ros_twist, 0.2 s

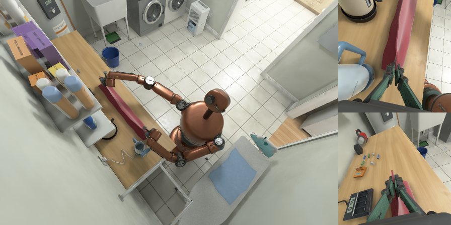R 526 -1005 993, 5 -79 -61, -100 0 -9, 3. L 524 -256 989, 2 -43 -90, -100 0 -2, 3. Camera 778 101 2450, -35 -24 -91, -75 65 11

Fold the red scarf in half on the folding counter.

right_twist: {linear: {x: 0.030, y: 0.003, z: -0.048}, angular: {x: -0.02, y: 0.19, z: 0.00}}
right_gripper: {position: 0.000}
left_twist: {linear: {x: 0.005, y: -0.002, z: -0.052}, angular: {x: 0.00, y: 0.00, z: 0.00}}
left_gripper: {position: 0.000}
